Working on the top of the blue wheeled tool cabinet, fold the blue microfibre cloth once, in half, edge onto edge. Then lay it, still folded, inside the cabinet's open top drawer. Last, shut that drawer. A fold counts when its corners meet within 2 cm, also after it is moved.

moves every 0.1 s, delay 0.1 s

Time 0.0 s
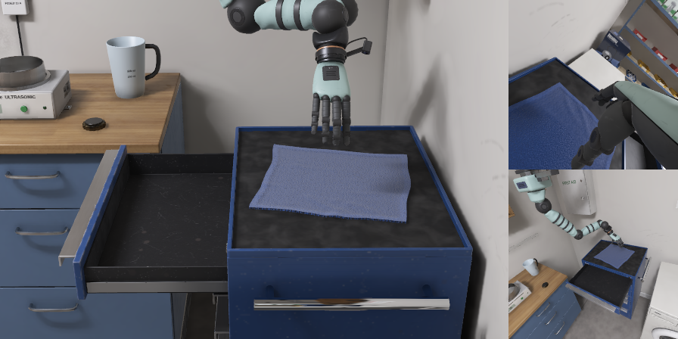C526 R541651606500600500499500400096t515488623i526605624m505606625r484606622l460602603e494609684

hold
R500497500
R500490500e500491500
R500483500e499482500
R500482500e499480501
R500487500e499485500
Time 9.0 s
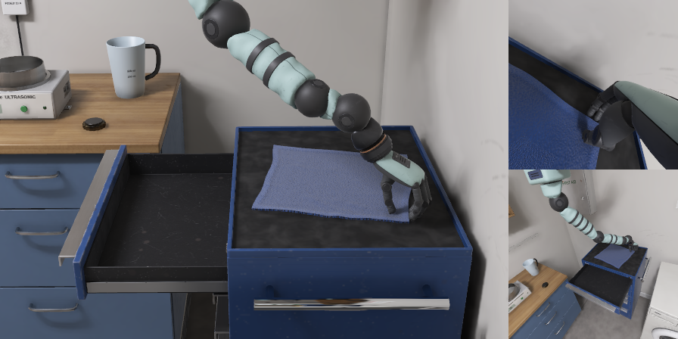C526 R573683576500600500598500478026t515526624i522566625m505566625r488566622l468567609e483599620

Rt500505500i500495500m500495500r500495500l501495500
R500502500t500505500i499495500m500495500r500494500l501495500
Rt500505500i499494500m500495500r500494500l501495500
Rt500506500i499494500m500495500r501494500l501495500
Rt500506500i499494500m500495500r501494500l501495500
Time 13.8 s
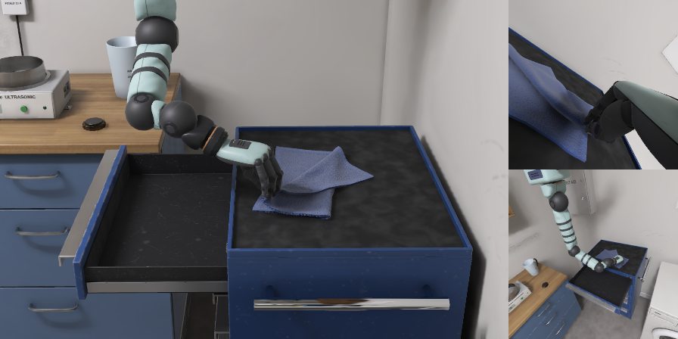C526 R505676585539592490589460479000t513538624i521552626m505551625r489547621l472549610e442615656

R499508501
R500504500500500500500
R500501500
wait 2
Rt508540477i498475487m500489494r500502501l500502500
Rt504519491i500496498m500503498r499513502l498511501
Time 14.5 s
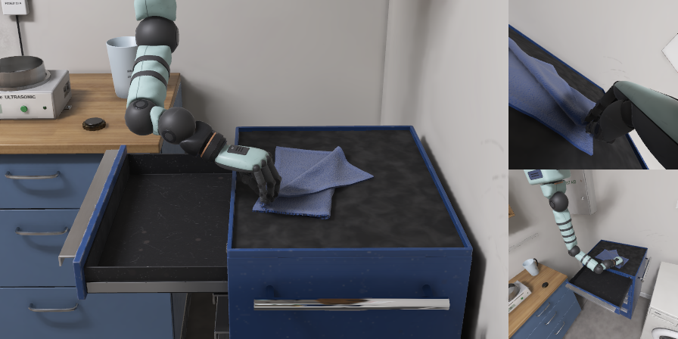C526 R504679586540591490589459478000t513538624i521552626m505551625r489547621l472549609e443615656

Rt502492500i502516501m500513500r498522501l496519501
Rt502481500i502520500m500517500r498524501l496520500
Rt502477501i502522499m500519500r499514499
Rt501485501i501512498m500512500r499507499l499507499
Rt500495500i500504499l499505499
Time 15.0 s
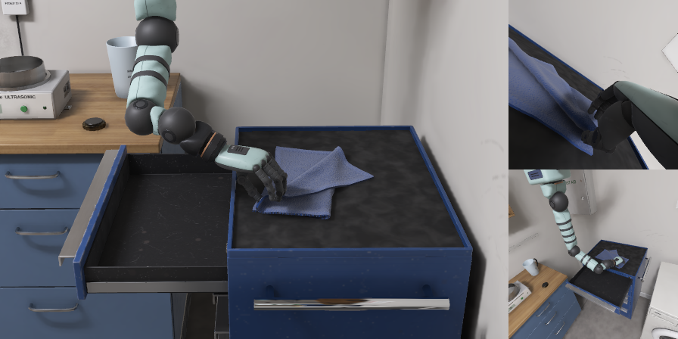C526 R504679586540591490589459478038t515520624i523574626m505572625r487573622l467571610e443615656

Rt500500501i500499500
Rt500501500
hold
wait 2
R499497500
R499492501500502501500
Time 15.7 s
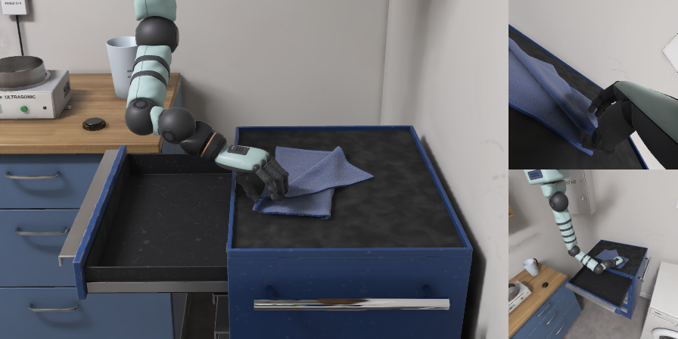C526 R504679586540591490589459478041t515519624i523575626m505575625r487574622l466575609e443615656

R501484503501504503500
R504474507501506504500
R510472510502508505500
R517478516503511506500
R521486517503512506500
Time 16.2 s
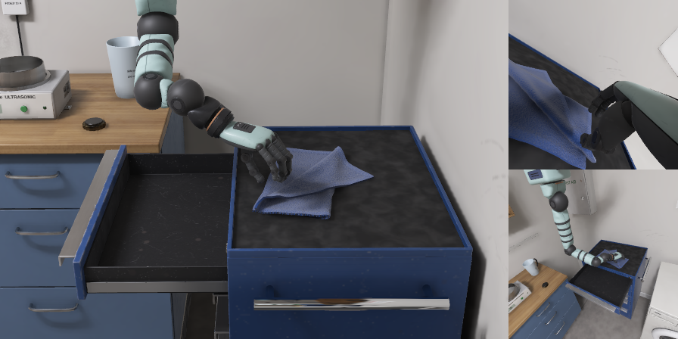C526 R507668589532594489588467467041t515519624i523575626m505575625r487574622l466575609e442614667

R521493518502510504500
R520497515501508503500
R519499515502508503500
R520499514502508502500
R520499515502507502500
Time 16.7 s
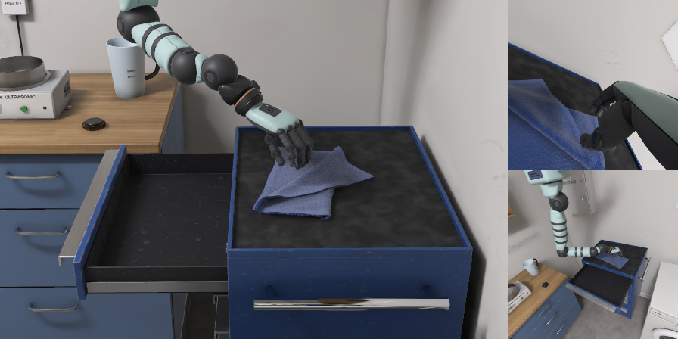C526 R518665598522597489583475451041t515519624i523575626m505575625r487574622l466575609e429612675

R520499515501507503500
R520499515501507503500
R522499516502507503500
R524500517502508503500
R525499518502509503500
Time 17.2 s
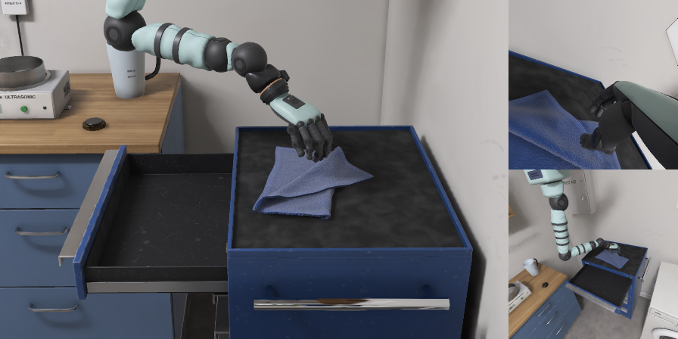C526 R529665607516598490577482439041t515519624i523575626m505575625r487574622l466575609e424613663

R526500519503510504500
R529501519504512505500
R532502519504513506500
R532506513504512506500
R531511505504510505500
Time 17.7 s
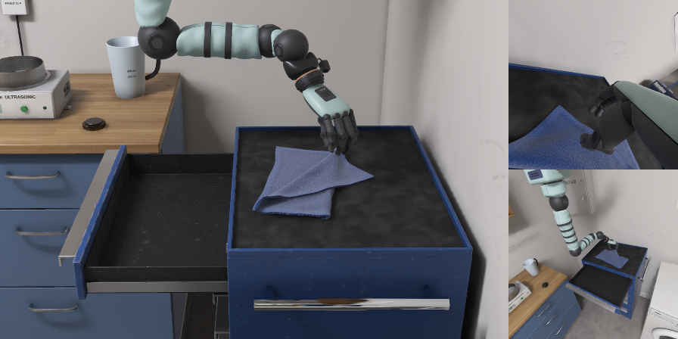C526 R545666618506600494564492423041t515519624i523575626m505575625r487574622l466575609e444615654

R526515495504508504500
R520515490503506503500
R511512490502504502500
R506507494
hold
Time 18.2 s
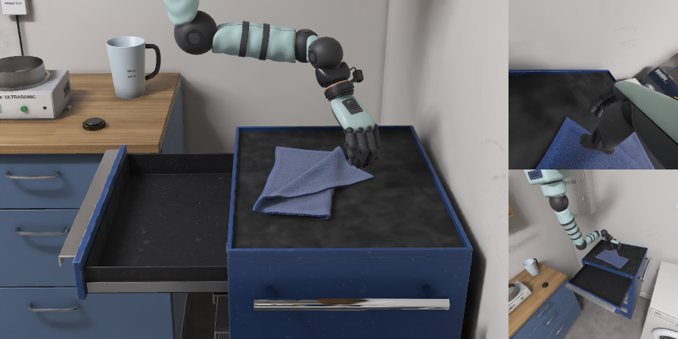C526 R555673615500600500554500416041t515519624i523575626m505575625r487574622l466575609e465613654

R501500500501500500500
R500500500
hold
R500501500
R502505502
